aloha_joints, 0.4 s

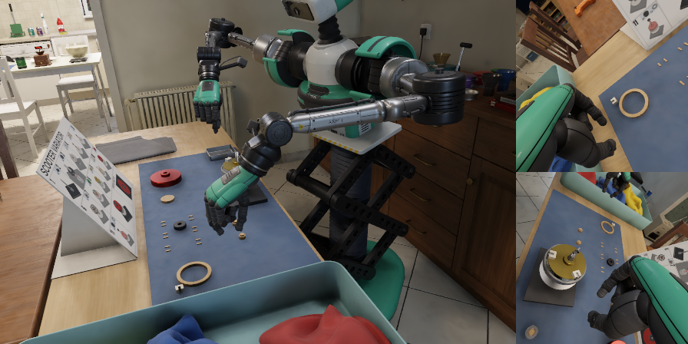R joints 142 64 -122 130 101 -46 9, 428 -107 200, 0 2 -100, 59 81 1, 11, tips 15 28 125, 15 65 126, 7 43 74, -10 40 66, -21 40 59. L joints 110 64 -101 88 90 -51 7, 626 318 143, -2 0 -100, -95 32 1, 11, tips 15 -28 124, 15 -65 126, 6 -44 74, -10 -41 66, -22 -39 59. Torso joints 177. Base. Camera 914 921 572, -47 -78 -43, -84 54 -6
[1.928, 1.116, -1.758, 1.540, 1.569, -0.890, 0.120, 0.12, 0.015, -0.028, 0.124, 0.015, -0.065, 0.126, 0.006, -0.044, 0.074, -0.010, -0.041, 0.066, -0.022, -0.039, 0.059, 2.483, 1.125, -2.128, 2.277, 1.766, -0.803, 0.152, 0.12, 0.015, 0.028, 0.125, 0.015, 0.065, 0.126, 0.007, 0.043, 0.074, -0.010, 0.040, 0.066, -0.021, 0.040, 0.059, 0.177, 0.000, 0.000, 0.000]

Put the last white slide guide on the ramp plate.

[1.765, 0.775, -1.773, 1.079, 1.659, -0.733, -0.005, 0.12, 0.015, -0.028, 0.124, 0.015, -0.065, 0.126, 0.006, -0.044, 0.074, -0.010, -0.041, 0.065, -0.021, -0.039, 0.059, 2.563, 1.374, -2.103, 2.193, 1.707, -1.048, 0.203, 0.12, 0.015, 0.028, 0.125, 0.015, 0.064, 0.126, 0.006, 0.043, 0.074, -0.010, 0.040, 0.065, -0.021, 0.040, 0.059, 0.178, 0.000, 0.000, 0.000]
